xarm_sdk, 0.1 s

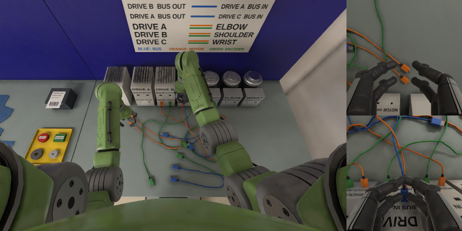R 554 -53 973, -1 0 -100, 0 100 0, 0, tips 18 -5 145, 18 4 146, -18 10 145, -18 -10 145. L 434 238 944, 2 0 -100, 0 100 0, 28, tips 19 22 147, 18 -22 147, -18 -22 147, -18 23 147. Base. Head 0 62. Camera 98 1 1645, 47 0 -88, 0 -100 0
right.set_servo_cartesian([554.3, -53.2, 973.2, -179.8, -0.4, 180.0])
right.set_gripper_position(0)
right.move_thumb(18.3, -5.2, 145.2)
right.move_index(18.4, 3.8, 146.1)
right.move_middle(-18.4, 10.2, 145.5)
right.move_ring(-18.4, -10.4, 145.2)
left.set_servo_cartesian([433.6, 237.7, 944.3, 179.9, 1.0, 179.8])
left.set_gripper_position(191)
left.move_thumb(18.7, 22.3, 146.9)
left.move_index(18.4, -22.0, 146.6)
left.move_middle(-18.4, -22.5, 146.7)
left.move_ring(-18.4, 22.7, 146.6)
base.move(0.0, 0.0, 0.0)
head.move(0.1, 61.9)

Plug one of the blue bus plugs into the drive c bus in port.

right.set_servo_cartesian([554.4, -52.9, 974.5, -179.8, -0.2, 180.0])
right.set_gripper_position(4)
right.move_thumb(18.3, -13.3, 144.2)
right.move_index(18.4, 9.8, 143.1)
right.move_middle(-18.4, 11.7, 143.5)
right.move_ring(-18.4, -11.9, 143.2)
left.set_servo_cartesian([433.8, 237.8, 944.4, 179.8, 1.1, 179.8])
left.set_gripper_position(193)
left.move_thumb(18.7, 22.2, 146.9)
left.move_index(18.4, -21.4, 146.8)
left.move_middle(-18.4, -22.9, 146.8)
left.move_ring(-18.4, 23.1, 146.7)
base.move(-0.1, 0.1, 0.0)
